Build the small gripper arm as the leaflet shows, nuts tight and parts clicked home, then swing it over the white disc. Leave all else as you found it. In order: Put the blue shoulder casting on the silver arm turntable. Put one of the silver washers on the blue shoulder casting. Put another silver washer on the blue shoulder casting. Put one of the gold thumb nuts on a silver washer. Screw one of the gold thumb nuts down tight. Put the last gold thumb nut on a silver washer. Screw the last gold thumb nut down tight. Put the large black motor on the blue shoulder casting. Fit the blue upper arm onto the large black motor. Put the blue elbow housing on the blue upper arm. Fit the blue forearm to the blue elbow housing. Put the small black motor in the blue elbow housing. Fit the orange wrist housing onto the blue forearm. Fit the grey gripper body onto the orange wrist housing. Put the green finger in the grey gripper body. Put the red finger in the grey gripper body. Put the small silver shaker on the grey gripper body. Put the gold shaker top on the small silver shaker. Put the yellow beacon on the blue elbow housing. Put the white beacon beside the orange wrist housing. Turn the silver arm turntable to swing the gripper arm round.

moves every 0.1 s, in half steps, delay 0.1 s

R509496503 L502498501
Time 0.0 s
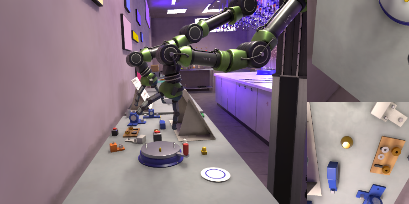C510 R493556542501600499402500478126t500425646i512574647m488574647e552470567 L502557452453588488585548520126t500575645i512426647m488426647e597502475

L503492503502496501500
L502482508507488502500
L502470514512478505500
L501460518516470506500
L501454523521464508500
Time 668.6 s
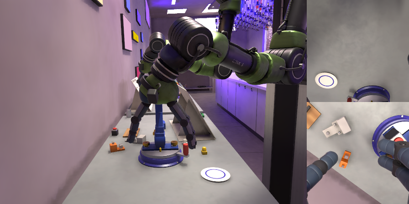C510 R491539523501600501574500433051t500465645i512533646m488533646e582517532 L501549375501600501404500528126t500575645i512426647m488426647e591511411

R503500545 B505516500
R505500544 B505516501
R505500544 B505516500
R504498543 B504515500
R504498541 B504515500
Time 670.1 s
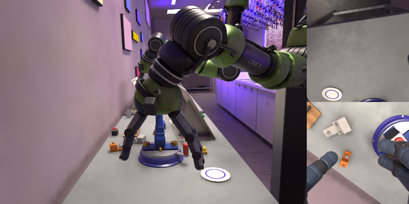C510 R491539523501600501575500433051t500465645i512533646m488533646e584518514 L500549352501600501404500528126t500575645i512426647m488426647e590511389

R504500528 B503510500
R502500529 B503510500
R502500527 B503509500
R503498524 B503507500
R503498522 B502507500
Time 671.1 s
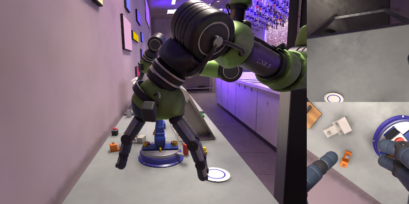C510 R491539523501600501575500434051t500465645i512533646m488533646e583518505 L500549342501600501404500528126t500575645i512426647m488426647e590511379

R503500511 B501504500
R503500510
R502500508 B501502500
hold
hold
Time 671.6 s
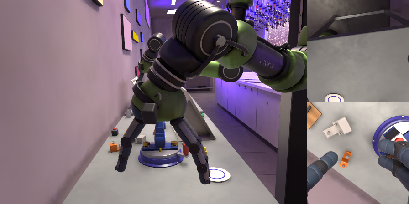C510 R491539524501600501575500434051t500465645i512533646m488533646e583518504 L500549340501600500404500528126t500575645i512426647m488426647e590511378

hold
hold
R503502511500508500500
R504506522500518500500t500504500i500497500m500497500
R504510534500532500500t500501500i500499500m500499500
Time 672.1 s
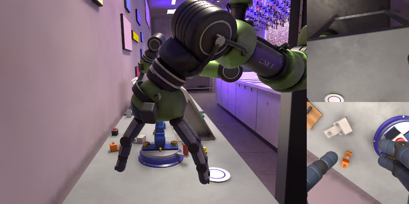C510 R491539525501600501572500431050t500466645i512533646m488533646e583518504 L500549340501600500404500528126t500575645i512426647m488426647e590511378

R504514543499540498500t500506500i500496500m500496500
R502520548499544498500t500500501i500500501m500500501
R499526551499546498500
R497528553501548498500i500501500m500501500
R495528554501548498500
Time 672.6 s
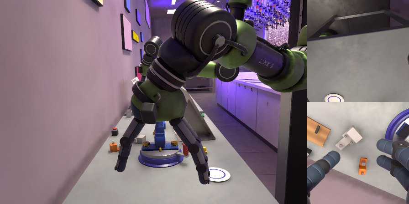C510 R491543533502600500551499414047t500468646i512532647m488532647e580517505 L500549340501600501404500528126t500575645i512426647m488426647e590511378

R493528554501546498500
R492530557499546498500
R490530557501546498500
R490532557501548498500
R490532555501548498500
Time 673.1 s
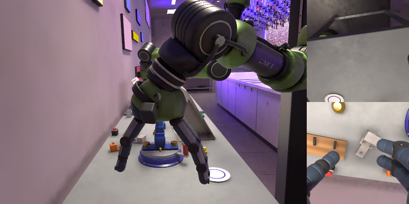C510 R489550546504600499517498401047t500468646i512532647m488532646e572516508 L500549341501600500404500528126t500575645i512426647m488426647e590511378

R489534553501546498500
R489534553501546498500
R491536553501546498500
R491536553501548498500
R493536554501548498500
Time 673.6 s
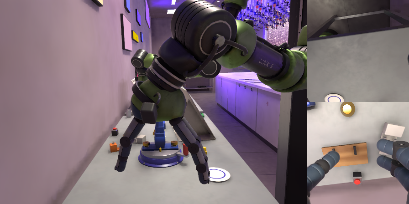C510 R487558557506600497483498401047t500468646i512532647m488532646e563513513 L500549341501600500404500528126t500575645i512426647m488426647e590511378

R495532554501546498500
R501532552502546499500
R505530553502546499500
R510528553502546499500
R512528553502548499500
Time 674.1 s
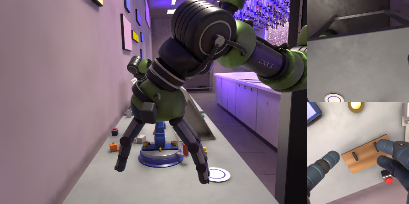C510 R486565568506600496452499412047t500468646i512532647m488532646e555508520 L499549341501600500404500528126t500575645i512426647m488426647e590511378

R515530550500548500500
R520532546500548500500
R523532543502546499500
R529532539502546499500
R531532534502546499500
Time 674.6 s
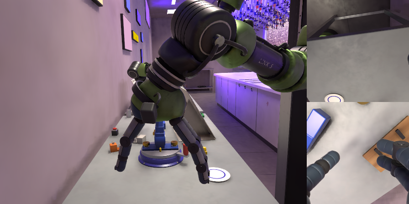C510 R490572577505600495425500434047t500468646i512532647m488532646e550504527 L499549341501600500404500528126t500575645i512426647m488426647e590511378

R536530531502546501500
R539528526504546501500
R542530523504546501500
R542532521504548501500
R543534518504548501500
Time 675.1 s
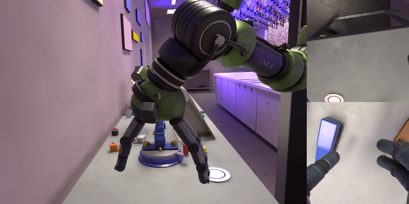C510 R497579583503600496408501462047t500468646i512532647m488532646e550503531 L500549341501600500404500528126t500575645i512426647m488426647e590511378

R544532516505546503500
R548534513503544503500
R551536510503540503500
R547538505502534501500
R541534498502526499500
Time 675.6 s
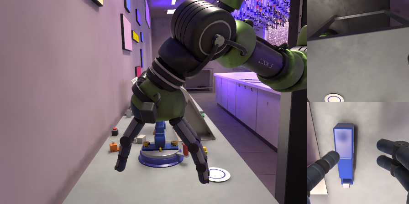C510 R506586586500600498400500491047t500468646i512532647m488532646e553504534 L500549341501600500404500528126t500575645i512426647m488426647e590511378

R526524496502516499500
hold
hold
hold
hold
hold
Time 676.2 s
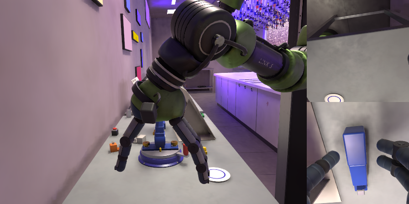C510 R509590586500600499400500498047t500468646i512532647m488532646e554504534 L499549341501600500404500528126t500575645i512426647m488426647e590511378

R504498499
R503498497
hold
R503496497
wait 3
R502504499
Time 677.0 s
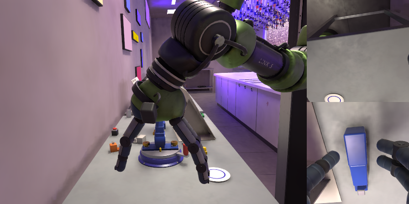C510 R509590585500600499400500498047t500468646i512532647m488532646e555505534 L499549341501600500404500528126t500575645i512426647m488426647e590511378

R502512499
R502516499498502501500
R502520499
R502522501
R502524499
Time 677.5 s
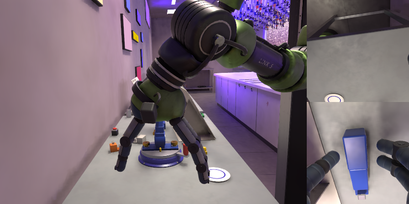C510 R509593585500600498400500499047t500468646i512532647m488532646e553503535 L499549341501600500404500528126t500575645i512426647m488426647e590511378

R502524499
R502522499
R504518499
R503514497
R501508498
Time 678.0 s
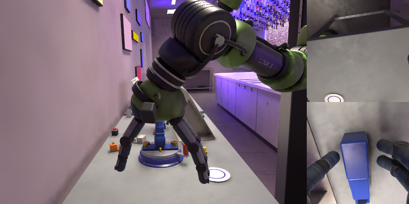C510 R509598585500600498400500499047t500468646i512532647m488532646e550500538 L499549341501600500404500528126t500575645i512426647m488426647e590511378

hold
hold
R504498499
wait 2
R506500500t500506499i500495500m500495500
R506502500500498500500
Rt500506500i500495500
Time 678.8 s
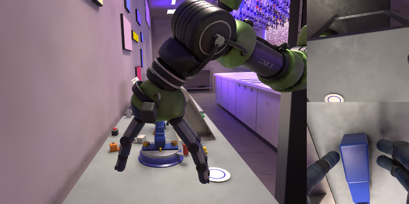C510 R509599585500600498400500499043t500470646i512530647m488530646e550500538 L500549341501600500404500528126t500575645i512426647m488426647e590511378

Rt500505500i500495500m500495500
Rt500504500i500495500m500495500
Rt500505500i500495500
Rt500505500i500495500m500496500
Rt500499500i500499500m500495500
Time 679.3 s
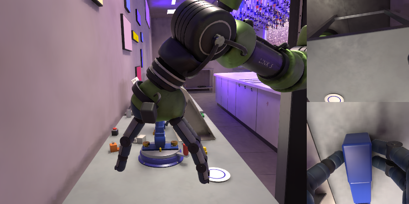C510 R510599586500600498400500498030t500477646i512523647m488523647e550500538 L500549341501600500404500528126t500575645i512426647m488426647e590511378

Rt500505498i500496499m500497499
Rt500516494i500488496m500489497
Rt500527488i500481493m500482493
Rt500528487i500478492m500479492
R499486498500498500500m500478492
R492466494500496500500i500477491
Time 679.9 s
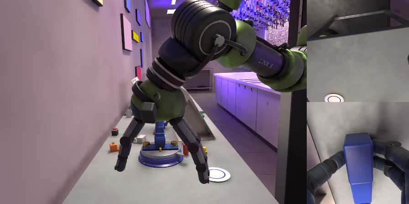C510 R510599586500600498400500498026t500480644i512523646m488522646e550500538 L499549341501600500404500528126t500575645i512426647m488426647e590511378

R477448486499486498500
R459438475497474497500m500478491
R447438464496462493500
R444442459494456493500
R444448459494454493500
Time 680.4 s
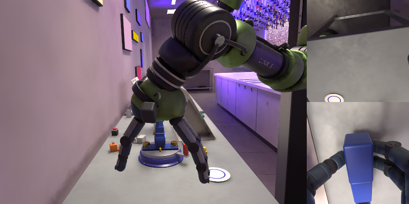C510 R503589581503600496402503483026t500480644i512522646m488522646e549502533 L500549341501600500404500528126t500575645i512426647m488426647e590511378

R446454458494454495500
R448458453496454495500
R453462447497454497500
R454462443495454497500
R455462440496454499500
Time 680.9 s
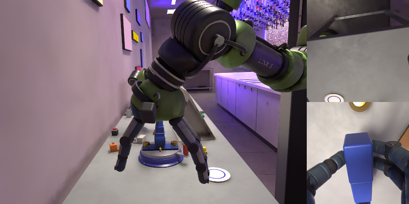C510 R491581572508600495413505452026t500480644i512522646m488522646e546502527 L499549341501600500404501528126t500575645i512426647m488426647e590511378

R455462440496452499500
R459462439496452499500
R461462439496452501500t500525489
R464462436496454501500
R467462433497454503500
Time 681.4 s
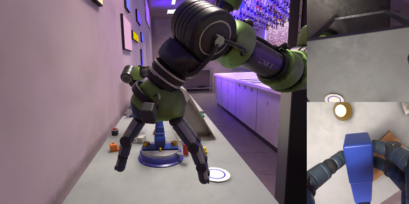C510 R482573560511599495434503425026t500480644i512522646m488522646e546504519 L499549341501600500404501528126t500575645i512426647m488426647e590511378

R473462431497454503500
R477462432499452502500
R483466430499452502500
R485464429497454505500
R488462426497454505500
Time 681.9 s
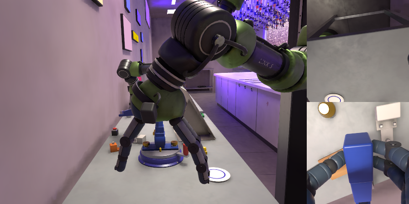C510 R477567548511599497459502409026t500480644i512522646m488522646e549507513 L500549341501600500404500528126t500575645i512426647m488426647e590511378

R491458428497454505500
R496458430497452505500
R498458432497452505500
R501456433497454505500
R503456432499454504500
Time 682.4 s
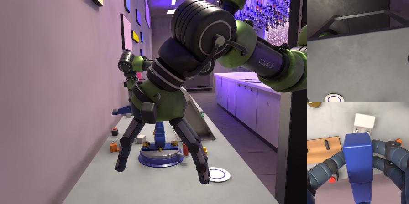C510 R474559533509600498492499400026t500480644i512522646m488522646e555510507 L500549341501600500404500528126t500575645i512426647m488426647e590511378

R501456433500454506500
R503456432500452506500
R505456434497452505500
R509454433499452504500
R511454432499454504500
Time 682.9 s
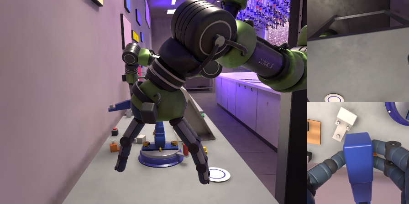C510 R474550519505600500525499403026t500480644i512522646m488522646e561513503 L500549340501600500404500528126t500575645i512426647m488426647e590511378

R511454432499454504500
R511454432499454504500
R509452434499454504500
R511452434499452504500
R511452434499452504500
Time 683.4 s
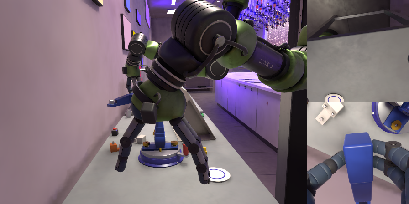C510 R476541505502600502555500417026t500480644i512522646m488522646e566514500 L500549340501600500404500528126t500575645i512426647m488426647e590511378

R513454431499452502500
R510454428499454502500
R509456424498454501500
R506456423498454501500t500524490i500477491m500477490
R504456422500452500500
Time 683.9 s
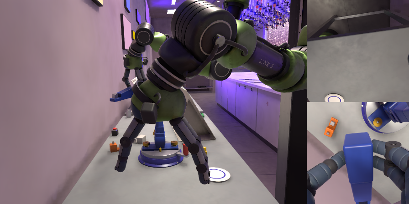C510 R478532491500600502580501440026t500480644i512522646m488522646e568515497 L500549340501600500404500528126t500575645i512426647m488426647e590511378

R508460422499452498500
R517466426499452498500
R541474433499454498500
R572484441498454501500
R597494454498458501500
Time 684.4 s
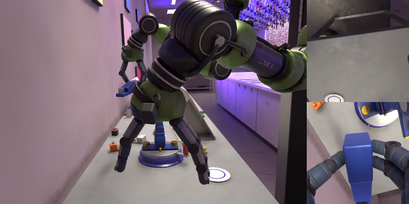C510 R480524475500600502595501470026t500479644i512522646m488522646e567514494 L499549340501600501404500528126t500575645i512426647m488426647e590511378

R608498471498464501500
R601500488499474498500
R584504500499482498500
R558506505
hold
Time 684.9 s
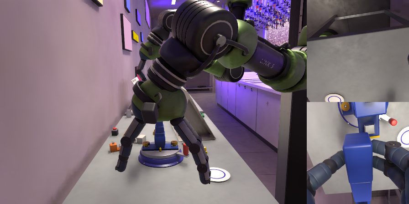C510 R499524469499600502600501493026t500479644i512522646m488522646e581517497 L500549340501600501404500528126t500575645i512426647m488426647e590511378

R514502504
hold
hold
hold
hold
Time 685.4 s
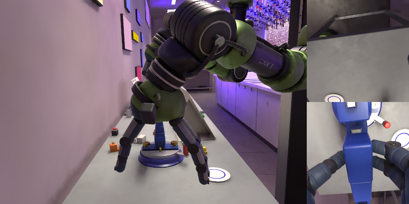C510 R503525469500600502600500495026t500479644i512522646m488522646e585518499 L500549340501600501404500528126t500575645i512426647m488426647e590511378

hold
hold
R501500504
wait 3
R502502506498498499500
R501506510495496497500
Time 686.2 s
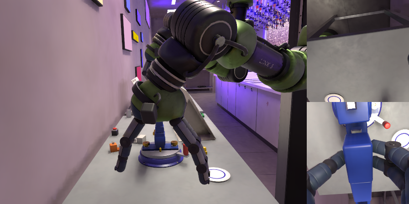C510 R503525469500600502600500495026t500479644i512522646m488522646e585518499 L500549340501600501404500528126t500575645i512426647m488426647e590511378

R500508515493496496500
R500510515492496494500
R502510512
R502510508
hold
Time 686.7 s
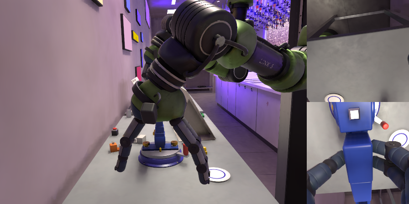C510 R502527472503600498600497497026t500479644i512522646m488522646e586518500 L500549340501600501404500528126t500575645i512426647m488426647e590511378

hold
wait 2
R502500501
R502504501
R503506503
R503506503
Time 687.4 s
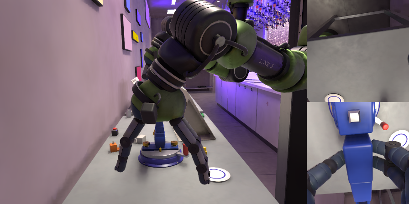C510 R503528472503600498600497497026t500479644i512522646m488522646e587518500 L500549340501600501404500528126t500575645i512426647m488426647e590511378

R503506503
R502506501
R502506501
R503508503
R503510503
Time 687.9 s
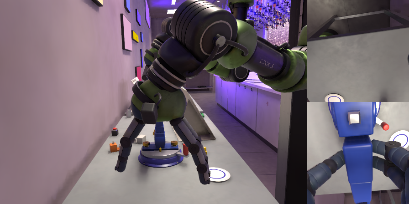C510 R503529472503600498600497497026t500479644i512522646m488522646e587518501 L500549340501600501404500528126t500575645i512426647m488426647e590511378

R502508501
R502508501
R502506501
R502506501
R501508502
